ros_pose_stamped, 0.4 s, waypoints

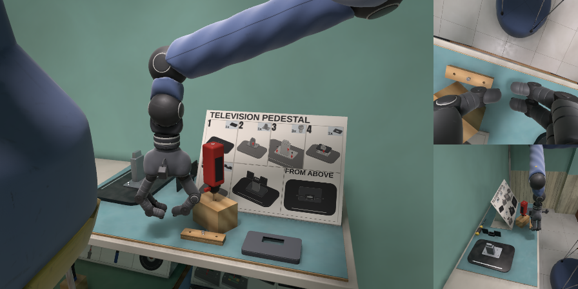R 569 -123 893, 0 3 -100, -8 100 3, 14, tips 0 -19 158, 15 17 160, -15 17 160. Base. Camera -116 -339 1290, 95 13 -29, 13 -99 -1
pose: {position: {x: 0.5690, y: -0.1234, z: 0.8932}, orientation: {x: -0.040, y: 0.999, z: 0.017, w: 0.003}}
gripper: {position: 0.0136}
thumb: {thumb_x: 0.0000, thumb_y: -0.0188, thumb_z: 0.1584}
index: {index_x: 0.0152, index_y: 0.0172, index_z: 0.1595}
middle: {middle_x: -0.0152, middle_y: 0.0174, middle_z: 0.1597}
base: {forward: 0.0000, left: 0.0000, turn_left: 0.000}

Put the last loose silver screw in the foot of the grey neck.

pose: {position: {x: 0.5581, y: -0.1988, z: 0.8668}, orientation: {x: 0.039, y: 0.999, z: 0.017, w: -0.001}}
gripper: {position: 0.0134}
thumb: {thumb_x: 0.0000, thumb_y: -0.0187, thumb_z: 0.1584}
index: {index_x: 0.0152, index_y: 0.0170, index_z: 0.1596}
middle: {middle_x: -0.0152, middle_y: 0.0169, middle_z: 0.1598}
base: {forward: 0.0001, left: 0.0001, turn_left: 0.001}
